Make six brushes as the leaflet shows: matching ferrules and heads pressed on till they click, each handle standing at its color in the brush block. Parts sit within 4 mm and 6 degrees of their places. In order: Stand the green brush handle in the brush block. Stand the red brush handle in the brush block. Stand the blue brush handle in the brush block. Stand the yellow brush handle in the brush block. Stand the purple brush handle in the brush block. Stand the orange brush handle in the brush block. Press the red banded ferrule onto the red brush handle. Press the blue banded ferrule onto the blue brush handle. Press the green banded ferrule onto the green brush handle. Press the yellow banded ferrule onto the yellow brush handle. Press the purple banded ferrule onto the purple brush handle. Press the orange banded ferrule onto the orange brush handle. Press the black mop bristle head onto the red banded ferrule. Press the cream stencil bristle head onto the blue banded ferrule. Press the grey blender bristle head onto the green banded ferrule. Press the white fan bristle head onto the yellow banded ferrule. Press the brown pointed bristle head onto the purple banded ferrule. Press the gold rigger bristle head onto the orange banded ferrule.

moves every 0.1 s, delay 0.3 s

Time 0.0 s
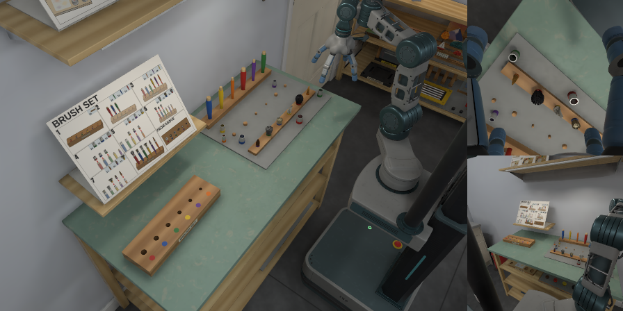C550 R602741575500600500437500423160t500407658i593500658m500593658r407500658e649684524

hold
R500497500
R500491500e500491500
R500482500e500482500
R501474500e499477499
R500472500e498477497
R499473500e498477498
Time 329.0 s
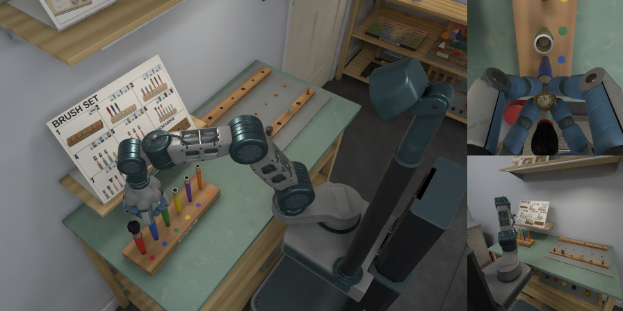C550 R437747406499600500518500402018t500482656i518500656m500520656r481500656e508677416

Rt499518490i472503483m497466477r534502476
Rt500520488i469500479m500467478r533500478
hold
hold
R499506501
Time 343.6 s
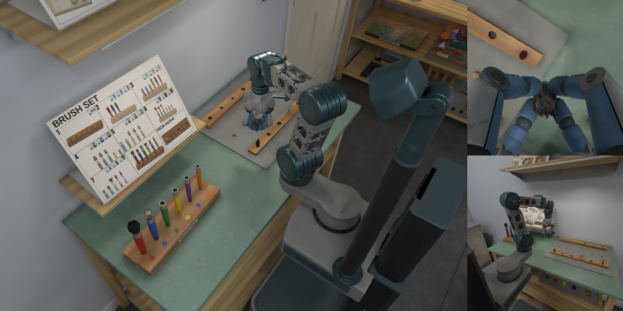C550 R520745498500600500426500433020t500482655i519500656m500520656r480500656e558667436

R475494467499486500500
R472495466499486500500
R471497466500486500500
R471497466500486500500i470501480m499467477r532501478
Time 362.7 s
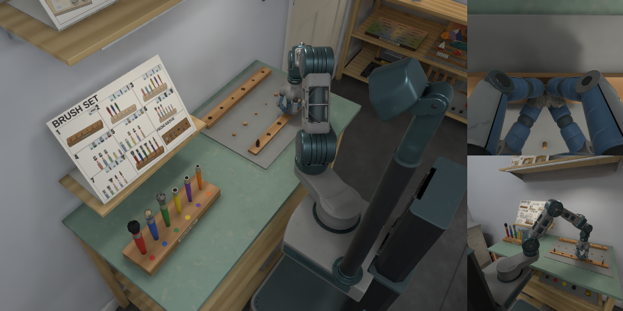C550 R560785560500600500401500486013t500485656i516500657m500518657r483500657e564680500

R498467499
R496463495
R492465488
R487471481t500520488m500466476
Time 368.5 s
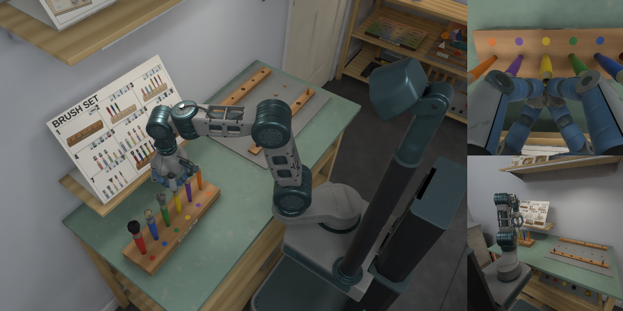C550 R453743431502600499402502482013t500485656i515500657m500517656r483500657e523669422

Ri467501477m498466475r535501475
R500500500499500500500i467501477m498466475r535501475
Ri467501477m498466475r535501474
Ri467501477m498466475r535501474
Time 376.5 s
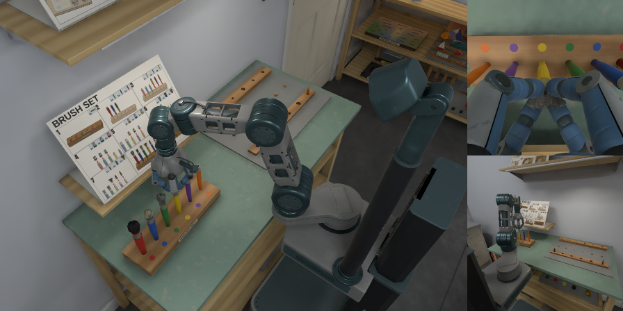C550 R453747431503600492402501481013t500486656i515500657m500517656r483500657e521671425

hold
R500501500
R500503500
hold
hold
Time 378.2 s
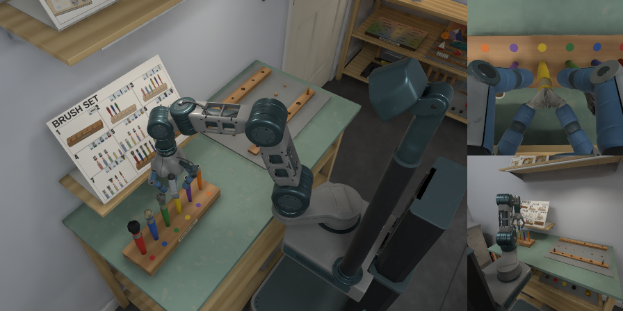C550 R453747431503600492402501481048t500467657i534500657m500534658r467500657e521670425

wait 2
R500498500
R500496500
R500493500
R500489500
R500486500
R501485500
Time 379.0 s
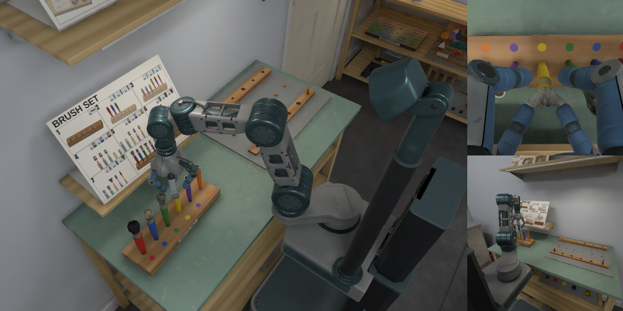C550 R453746431503600492402501481047t500467657i534500657m500533658r467500657e521670425

R500486500
R500488500
R500490501
R500493501
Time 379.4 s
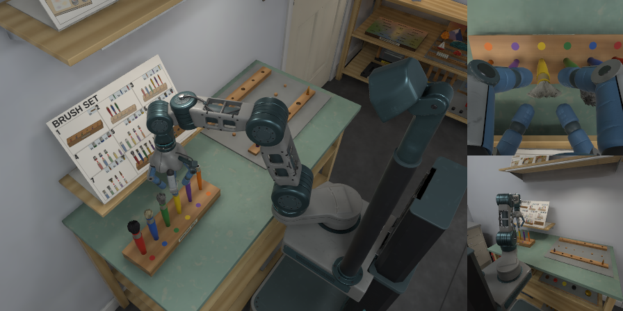C550 R453740430503600492402501481047t500467657i533500657m500533658r467500657e521670425

R501496501
hold
hold
hold
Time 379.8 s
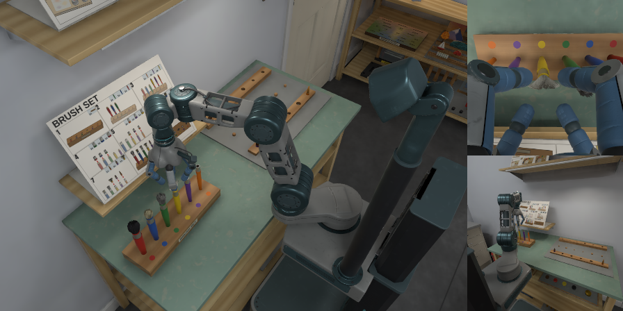C550 R453736431503600492402501481047t500467657i533500657m500533658r467500657e520671428

hold
R503500502t500503501i496500501m500496500r503500501
R507499505501500500500t500505499i492500498m500490497r508500498
R513499510502501501500t500503500i497500500m500497499r503500500
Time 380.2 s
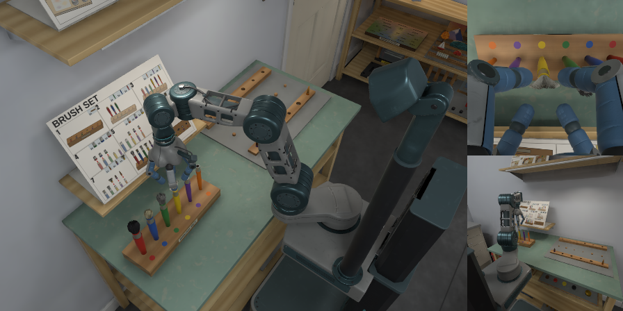C550 R453736431503600492402501481047t500467657i533500657m500533658r467500657e520671428

R519500514502501501500t500508497i489500496m500488495r511500496
R527500519503501501500t500500501i501500501m500502501r498500501
R533500524504501501500
R535501526505501501500i505500502r495500502e533495489
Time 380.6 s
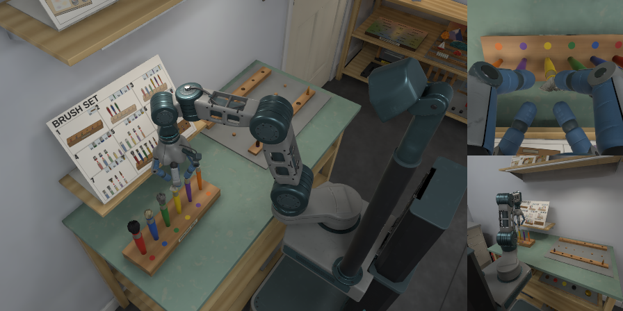C550 R458736435502600493402501481036t500472657i528500656m500527656r473500656e527669425

R535504528505501501500
R533507529t500499500
R531508532
R528510533501501499500
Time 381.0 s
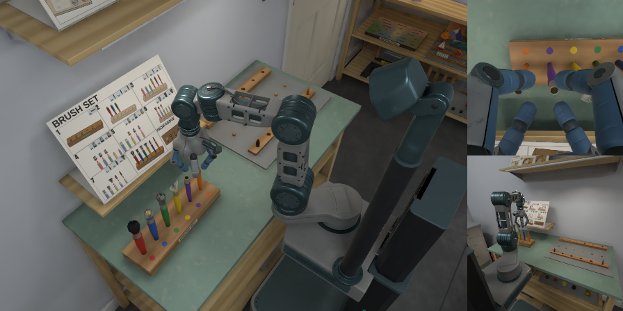C550 R472737446499600499402499483038t500471658i529500657m500529657r471500657e540666422

R526513533
R526514534
R526513536
R525513535
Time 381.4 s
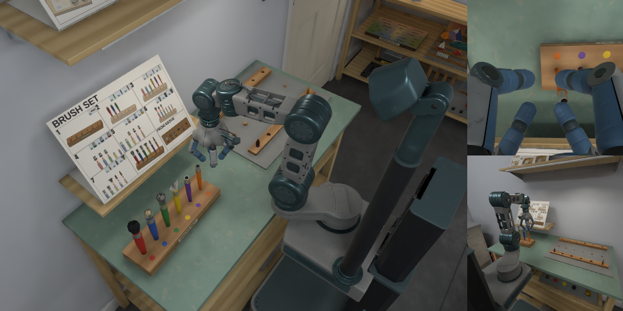C550 R485742460499600500401499484039t500470658i529500657m500529657r471500657e547666424

R525514533500501500500
R526514532
R528514532
R527514532
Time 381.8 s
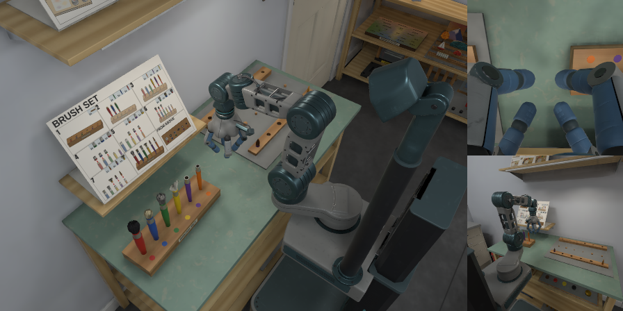C550 R495748475499600500401499484039t500470658i529500657m500529657r471500657e549666429

R526513533
R526513533e496499516
R526514533501501500500
R525514531
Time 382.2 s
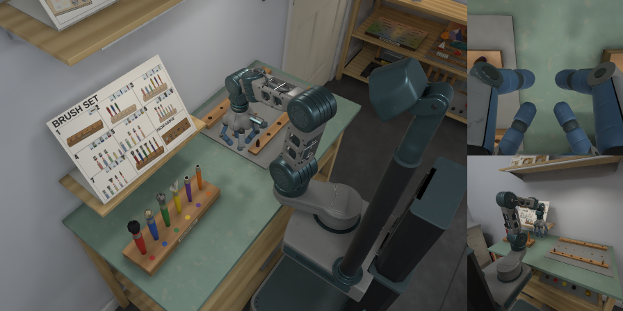C550 R507754489499600500401499484039t500470658i529500657m500529657r471500657e550666435

R525514530
R521516527
R517519523
R512519518
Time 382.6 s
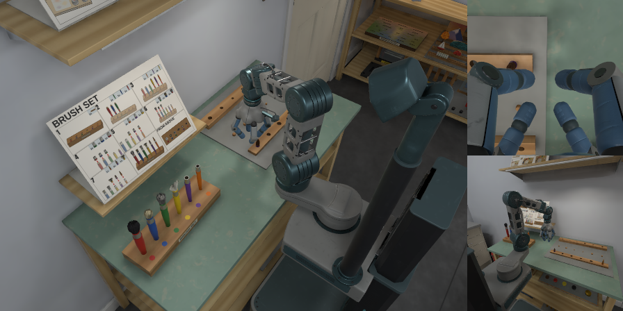C550 R518760502499600500401499485040t500470658i529500657m500529657r471500657e549666443

R508517514
R505512509
R503507506
hold
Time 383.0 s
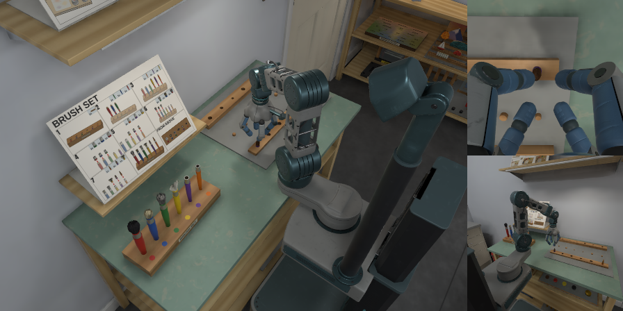C550 R523768511499600500401499485040t500470658i529500657m500529657r471500657e548667453

R500500501500501500500
hold
R500500500
hold
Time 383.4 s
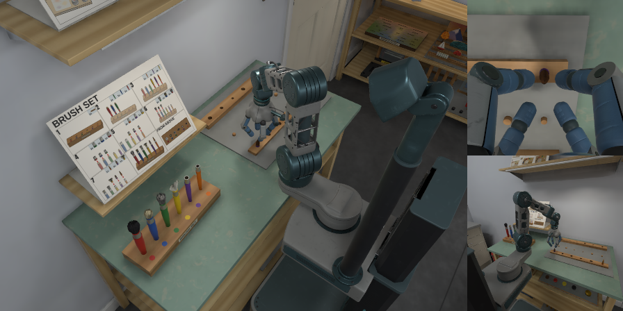C550 R524770512499600500401499486040t500470658i529500657m500529657r471500657e547667455

hold
R500502500
R500504501
R501508501
R501511500
R501516500
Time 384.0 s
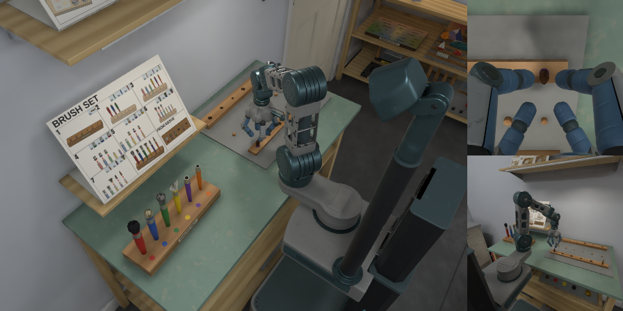C550 R524771512499600500401499486040t500470658i529500657m500529657r471500657e547667456

R500519501
R500520501
R500517501
R500514500
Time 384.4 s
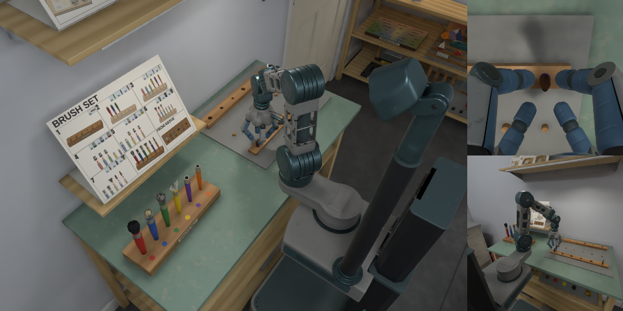C550 R524777513499600500401499486040t500470658i529500657m500529657r471500657e546668460

R500511500
R500507500
R501503500
R501501500
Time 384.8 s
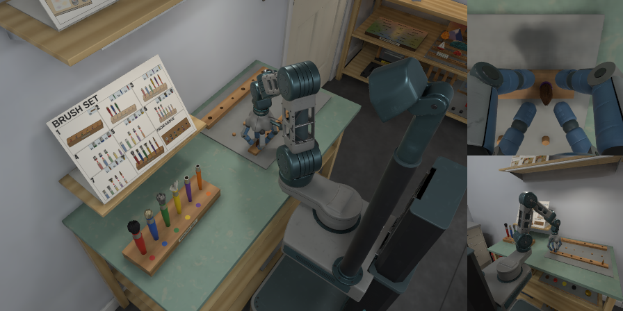C550 R524784513499600500401499486040t500470658i529500657m500529657r471500657e544669464

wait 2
Rt500507500i495500500m500495500r505500500
Rt500513500i489500500m500489500r511500500
Rt500513500i489500500m500488500r511500500
Ri488500500m500488500r512500500
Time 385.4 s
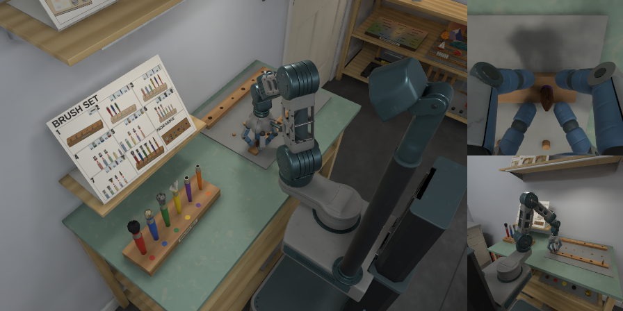C550 R525785513499600500401499486039t500470658i529500657m500529657r471500657e544669465

Rt500506500i495500500m500495500r505500500
Rt500502500i495500500m500501500r499500500
Rt500506497i493500496m500491495r508500496
Rt500513492i481500489m500477487r521500488
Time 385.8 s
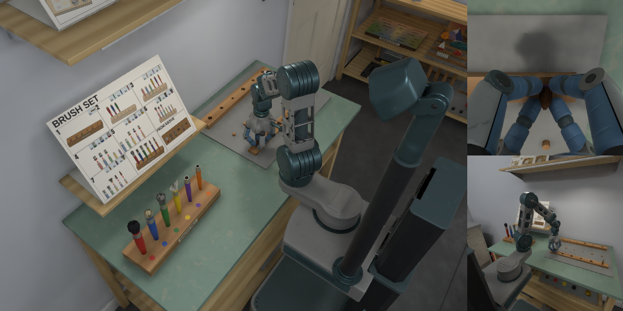C550 R524784513499600500401499486016t500483658i517500658m500519658r482500658e544669465

Rt500514492i480500488m500475486r523500487
hold
Rt500514492i480500487m500474484r523500486
R500500500i479500487m500473484r524500486
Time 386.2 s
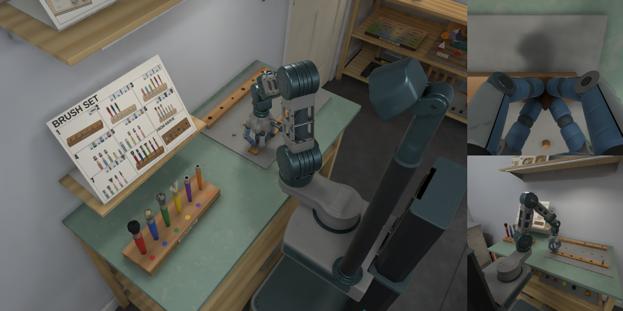C550 R525785513499600500401499486013t500486657i515500657m500518658r483500657e544669465

hold
Ri478501487m500472484
Rt500515491i478501486m499472483r525501485
hold
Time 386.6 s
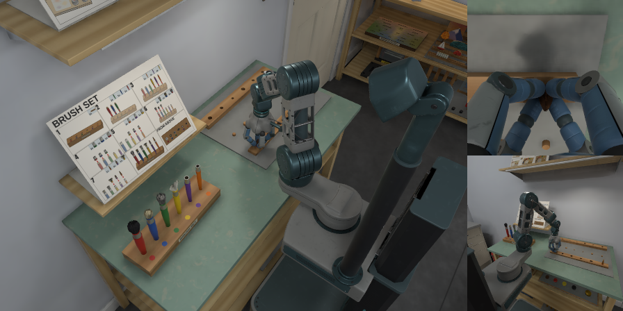C550 R524785513499600500401499486012t500487657i514500656m500518658r484500657e544669465

hold
R500496500i478501487m499471483r525501485
R500491500i478501487m499471483r525501485
R500483499i478501487m499471483r526501485
R500476499i478501487m499471483r526501485
R499468498t500516491i476502485m499470481r527502483
